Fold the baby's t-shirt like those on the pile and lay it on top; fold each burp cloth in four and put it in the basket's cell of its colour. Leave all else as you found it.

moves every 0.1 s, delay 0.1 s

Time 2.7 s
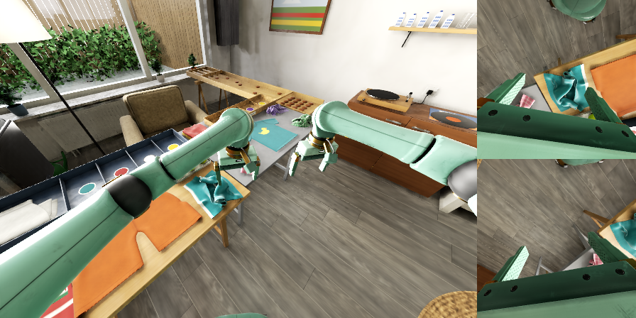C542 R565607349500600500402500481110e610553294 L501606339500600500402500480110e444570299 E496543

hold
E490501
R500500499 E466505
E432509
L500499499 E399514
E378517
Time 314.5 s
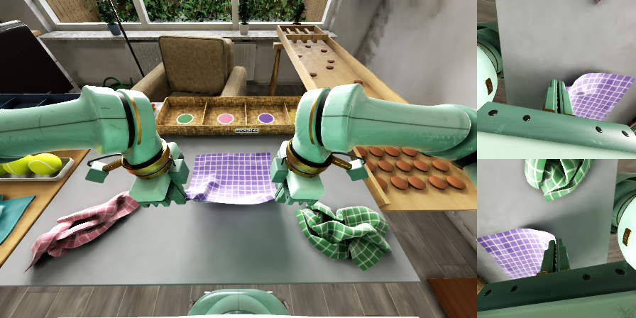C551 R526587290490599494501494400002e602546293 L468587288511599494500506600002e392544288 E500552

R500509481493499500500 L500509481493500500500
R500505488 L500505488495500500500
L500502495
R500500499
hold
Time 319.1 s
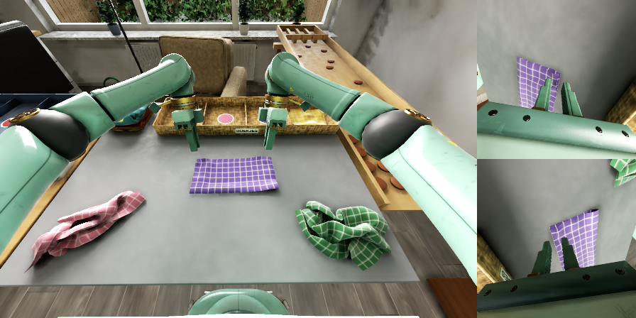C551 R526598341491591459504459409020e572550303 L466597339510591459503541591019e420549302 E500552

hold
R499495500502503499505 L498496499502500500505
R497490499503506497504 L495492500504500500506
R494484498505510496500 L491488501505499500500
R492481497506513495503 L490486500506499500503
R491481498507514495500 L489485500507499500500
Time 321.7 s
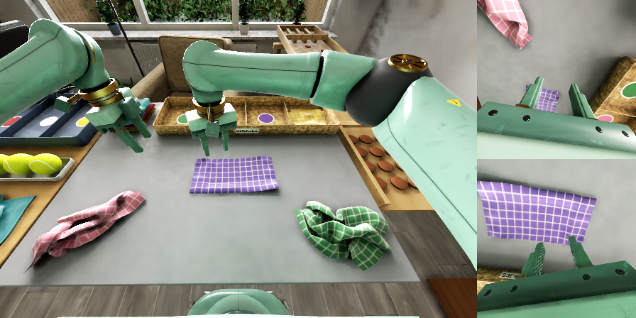C551 R485587327500600495407498464044e552530304 L435579327516599495499505600048e381544277 E500552

R476511489503515497503 L488498486502500499500
R476514488503516498500 L487498486502500499500
R478516488503516498500 L487499486502500499500
R481513490502512499500 L490499488
R486509493502508499500 L493499492501500499505
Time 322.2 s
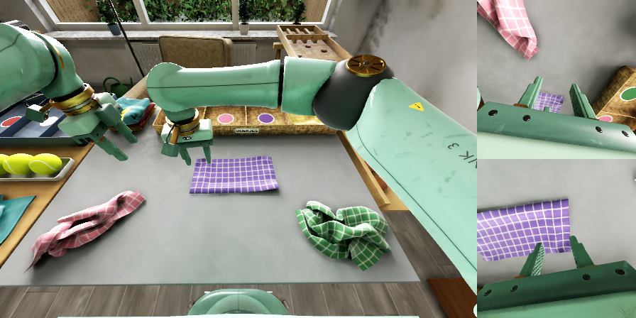C552 R472594321504600499400504492047e538530301 L428579320518598499499501600051e374544268 E500552

hold
R498501498500501500500
L500499499
hold
hold
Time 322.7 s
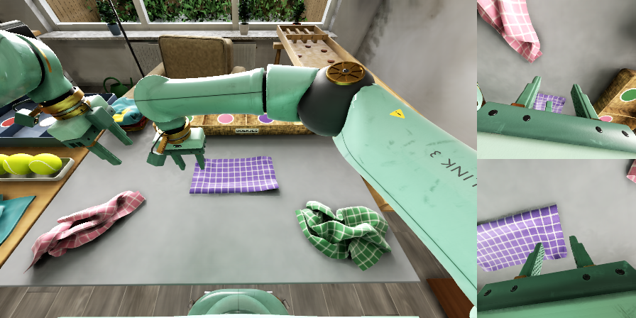C552 R468596319505600500400505500047e534531300 L426579318519598500499500600056e372543265 E500552

hold
R501504500 L501500500500500500503
R501509500
R501515500 L500499499500500500494
R501518501 L500499499
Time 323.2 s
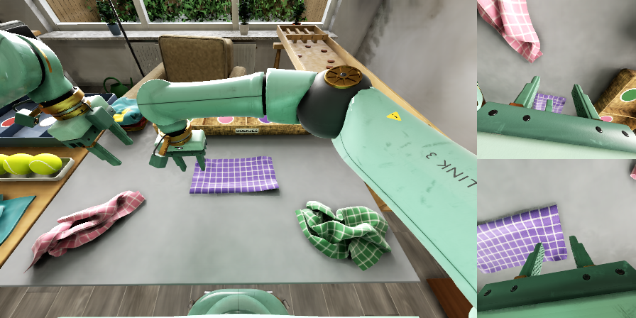C551 R469599319505600500400505499047e534532300 L426579318519598500499500600058e372544265 E500552

R502519501
R502519501
R502515501
R501511500501500500495
R501505500
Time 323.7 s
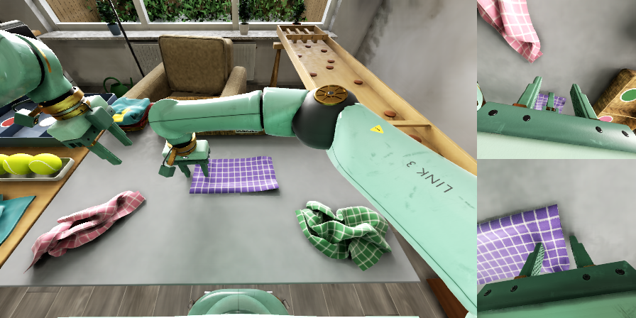C552 R470608320505600500400505499044e534538300 L426579318519598500499500600053e372543265 E500552

R502502500500500500494
R503502500
R504502500500500499494
R504502500
R504502500500500498490
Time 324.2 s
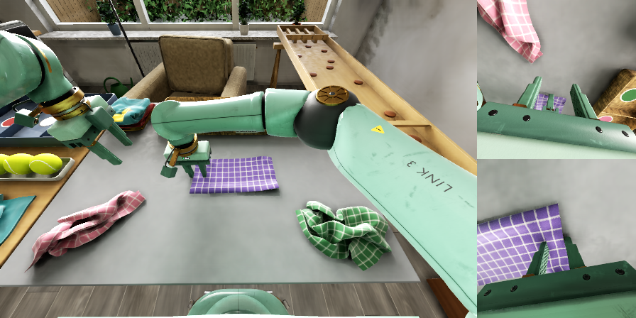C551 R470609320504600500400504500031e535539300 L426579318519598500499500600053e372544265 E500552

R505502500500500498490
R504502500500500499495
R504502500
R504502500500500498492
R504502499
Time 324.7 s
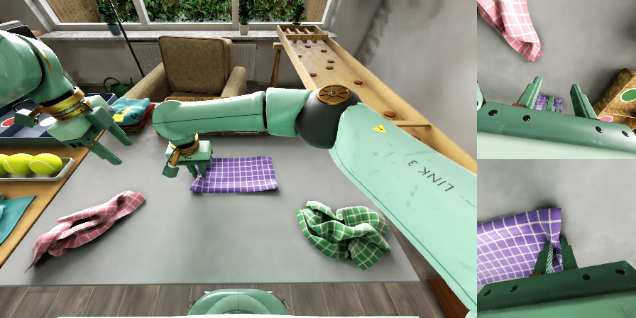C551 R471608321506600500400506500010e535538301 L426579318519598500499500600053e372544265 E500552

R503502499500500499497
R503502499
R503502500500500499495
R503502500
R503502500
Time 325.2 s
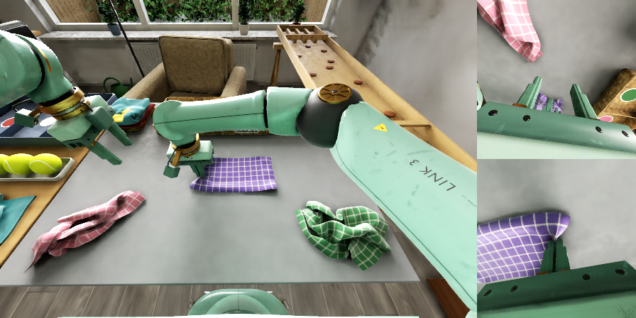C551 R473608320507600500400507500002e536538301 L426579318519598500499500600053e372544265 E500552

hold
hold
hold
R502497499500500501500
R503491499500500502500
R505485500500500503500
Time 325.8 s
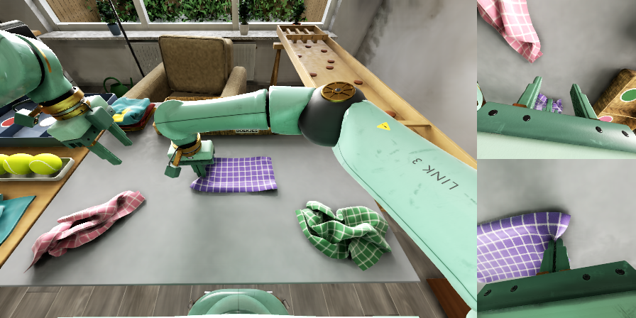C552 R473608320507600500400507500002e537537301 L426579318519598500499500600053e372543265 E500552

R506481500500500503500
R509478500500500504500
R512475499500500505500
R516474500499500505500
R519474500499500505500
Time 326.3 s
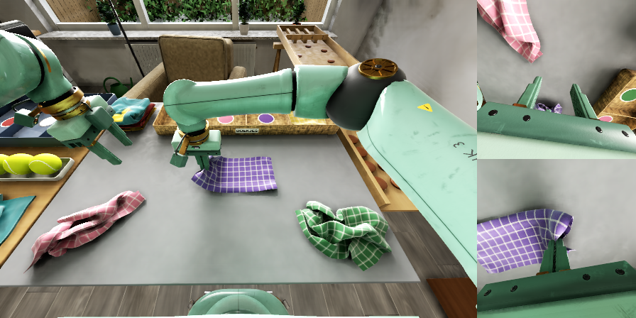C552 R478597320499600501400499500002e546531303 L426579318519598500499500600053e372543265 E500552

R520479500500500505500
R520483499500500505500
R520486500499500505500
R520487501499500505500
R522490500500500504500
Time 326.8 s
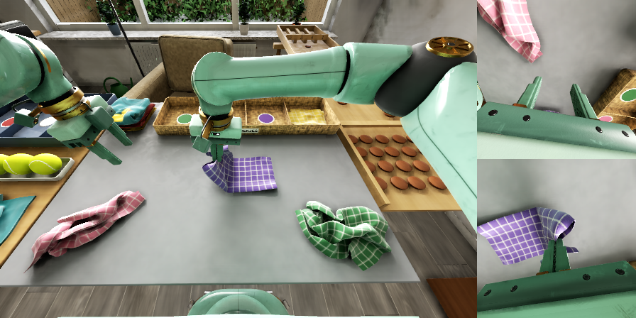C551 R488587321490599500401490500002e562526304 L426579318519598500499500600053e372543265 E500552

R521492500500500504500e529504498
R514496499
hold
R500499500500500500500
hold
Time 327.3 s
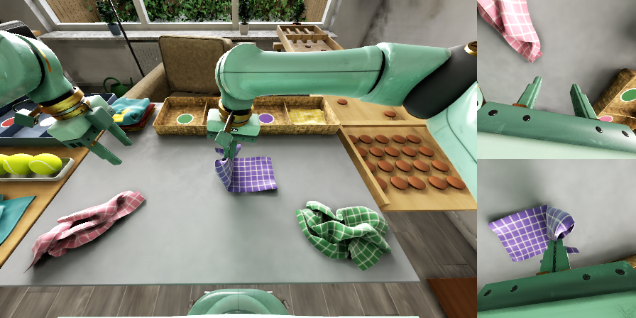C552 R495585320485599500401485500002e573527303 L426579318519598500499500600053e372543265 E500552

hold
hold
R500500499
hold
hold
hold
